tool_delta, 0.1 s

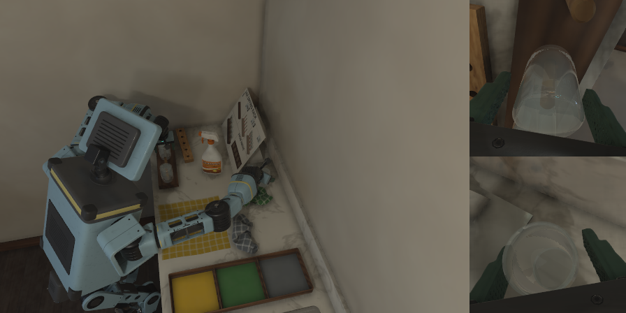R 170 1344 1187, 42 71 56, 80 0 -60, 75. L -364 1309 1343, -5 98 20, -97 0 -23, 80. Base. Camera 1396, 1 71 70, 100 -1 0

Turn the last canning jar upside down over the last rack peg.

R500499502500500500494 L500500500500500500500 B500500500
